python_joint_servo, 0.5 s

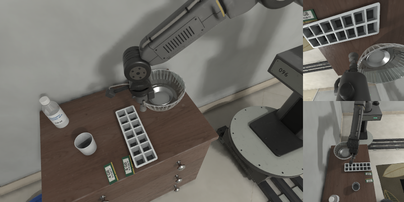R joints 16 67 2 58 -3 55 -13, 665 -160 99, 1 0 -100, 0 -100 0, 40. Torso joints 380. Camera 759 215 607, -20 -60 -77, -92 39 -6
arm.servo_j([0.279, 1.162, 0.043, 1.020, -0.048, 0.952, -0.234])
arm.gripper.move(0.040)
torso.move(0.380)

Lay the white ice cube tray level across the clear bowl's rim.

arm.servo_j([0.212, 1.369, 0.040, 0.729, -0.047, 1.028, -0.180])
